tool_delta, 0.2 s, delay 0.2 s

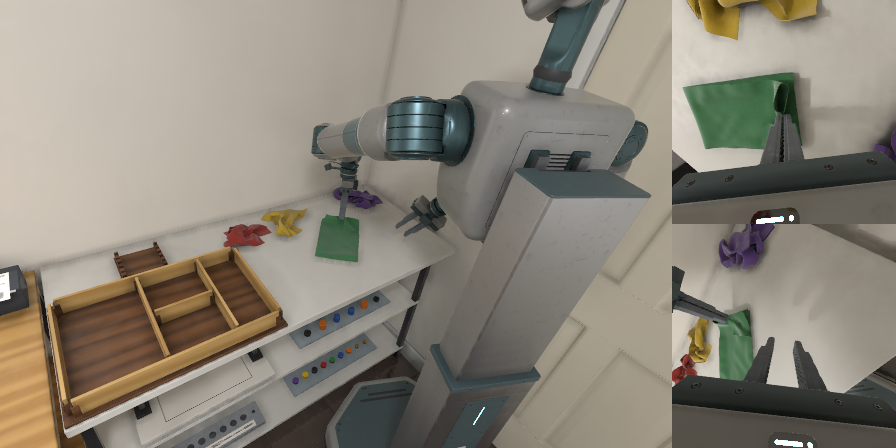R 356 776 1161, -42 82 39, 80 54 -27, 34. L 125 821 1280, -1 97 -22, 5 22 97, 3. Base. Camera 855, 7 56 83, 99 -12 0

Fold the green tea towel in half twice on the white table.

R500500500 L500501502500500500497 B500500500
